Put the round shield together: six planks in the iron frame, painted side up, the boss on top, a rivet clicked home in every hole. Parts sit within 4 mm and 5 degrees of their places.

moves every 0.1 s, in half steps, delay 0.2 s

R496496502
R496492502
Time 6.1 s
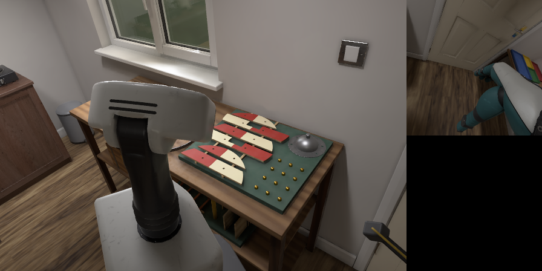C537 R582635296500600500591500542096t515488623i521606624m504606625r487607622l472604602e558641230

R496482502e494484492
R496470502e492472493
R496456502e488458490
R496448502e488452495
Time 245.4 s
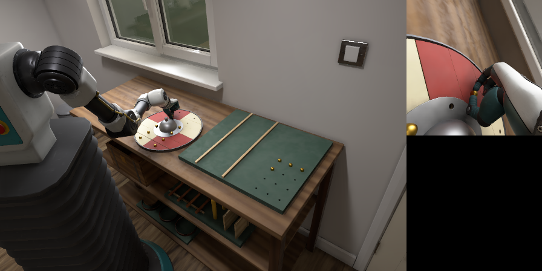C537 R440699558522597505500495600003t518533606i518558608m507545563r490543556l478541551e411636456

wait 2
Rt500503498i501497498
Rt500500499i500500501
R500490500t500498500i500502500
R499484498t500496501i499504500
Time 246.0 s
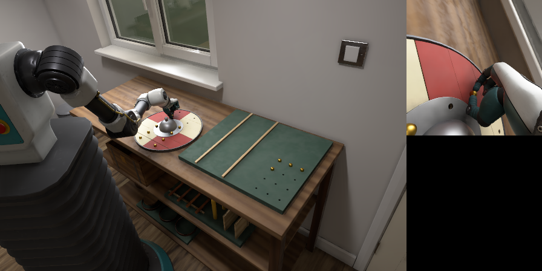C537 R440699558523597505500495600003t518533607i518557608m507545563r490543556l478541551e411636456

R499476498t500495500i499505499
R500468496t500498500i499505500m500499503r500498502l500499501
R510462485500504500500m500498507r500499503l500499503
R524464469500510500500m500498507r500500505l501497504
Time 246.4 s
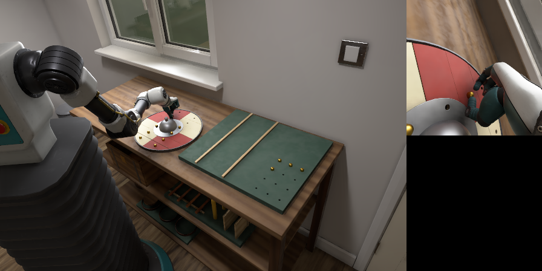C537 R440696558523597505500494600009t518529607i518561608m507545563r490543556l478541551e411636456

R543468450500518500500m499500506r500499506l501499505
R558476435500522500500m499500505r500499503
R570482422500526500500r500500502l500500503
R577488416498530501500r500500502
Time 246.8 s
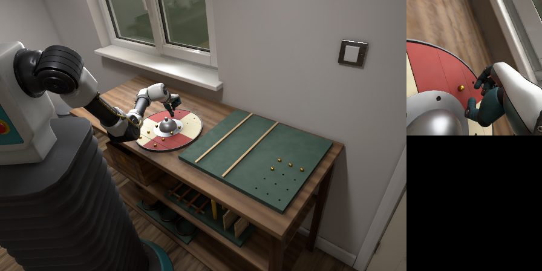C537 R445690553523597504506494600010t518529607i518564608m506543570r490541561l479539556e415638450

R582492411498532501500l500500502
R582494411500532500500r500500502
R581496409500530500500r500500502
R582496411500530500500m500501501
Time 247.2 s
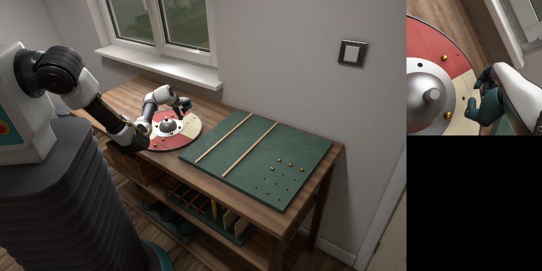C537 R460688538522597499525495597010t518529607i517565608m506543574r490541564l479539559e425640437

R582496411500530500500
R582498411499532498500
R582498411497532499500
R582498411500532500500
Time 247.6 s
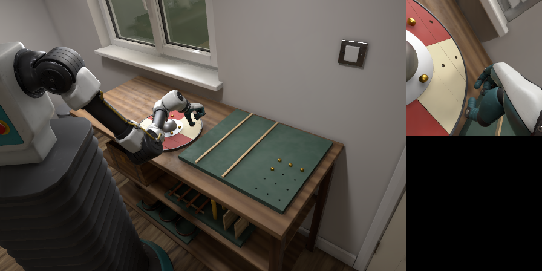C537 R476687520522598496544494590010t518529607i517565608m506543574r490541566l478539559e438638422

R583496413500530500500
R581496414500530500500
R581496414500530500500
R582498411500532500500
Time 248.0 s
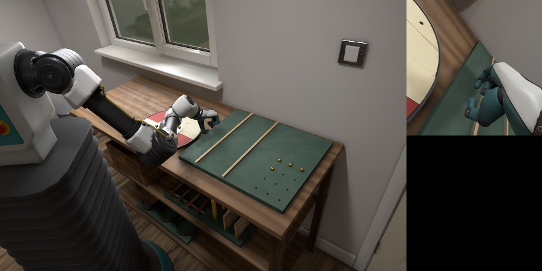C537 R492688503520598491562494578010t518529607i517565608m506544574r490541566l479539559e452629409

R582496411499532498500
R582496411498532501500
R583496413498530501500
R583496413500530500500
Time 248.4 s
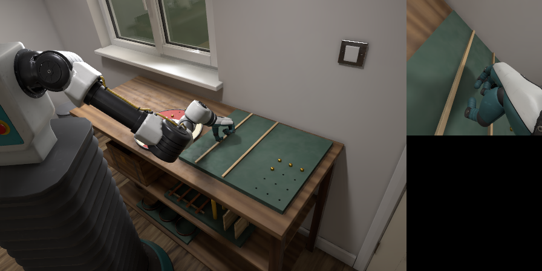C537 R508688486518598487577494564010t518529607i517565608m506544574r490541566l479539559e465615401

R583496413499532498500
R582496411499532498500
R582498411500532500500
R582500411500532500500
